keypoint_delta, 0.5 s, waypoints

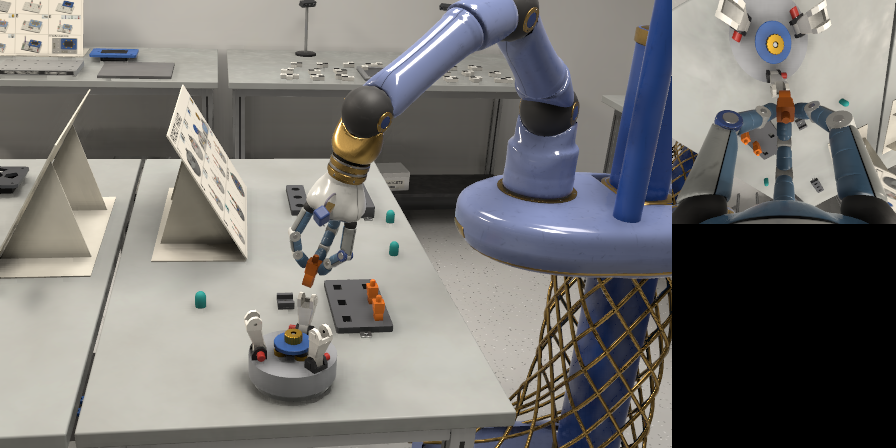R -6 530 1104, -25 97 5, -66 -21 72, 12, tips 0 -16 147, 15 10 146, -7 5 142. Base. Camera 1526, 2 39 92, 100 -4 0

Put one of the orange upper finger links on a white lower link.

R501507501491496507507502490t500508496i492488494m501499500
